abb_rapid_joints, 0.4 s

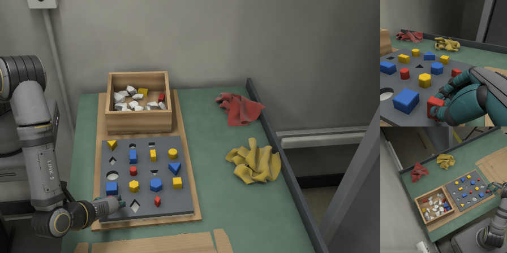R joints 45 45 -23 103 -110 -79 84, 346 -232 68, 3 65 -76, 100 1 4, 7, tips 13 30 104, 18 50 105, 3 50 105. Torso joints 505. Base. Camera 421 -851 897, 15 72 -67, 99 -16 5
MoveAbsJ [45.3,45.3,-22.5,103.1,-109.5,-79.1,83.5], vmax, fine, tool0;
g_MoveTo 7.2;
Set_thumb [13.2,30.1,104.1];
Set_index [18.0,50.1,104.9];
Set_middle [3.4,49.7,104.9];
Set_torso [505.0];
Set_base [0.0,0.0,0.0];

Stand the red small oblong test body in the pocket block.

MoveAbsJ [45.8,46.9,-22.1,102.2,-108.9,-79.3,82.9], vmax, fine, tool0;
g_MoveTo 0.0;
Set_thumb [13.8,42.6,99.5];
Set_index [17.4,41.9,102.0];
Set_middle [3.5,45.2,102.7];
